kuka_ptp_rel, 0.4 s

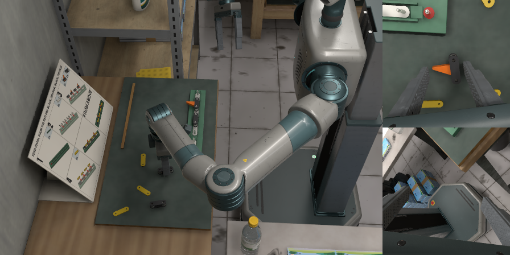R joints 46 83 -54 136 -65 60 -172, 359 -246 105, -8 68 -73, 51 -60 -61, 128. L joints 88 50 -95 108 87 -84 -111, 578 276 41, 0 0 -100, -18 98 0, 61. Torso joints 687. Base. Camera 399 1239 1496, 5 -61 -79, -100 -5 -3

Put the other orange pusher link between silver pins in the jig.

L: PTP_REL {A1 -1.00, A2 -0.11, A3 -0.25, A4 -0.22, A5 -0.92, A6 0.77, A7 0.02}
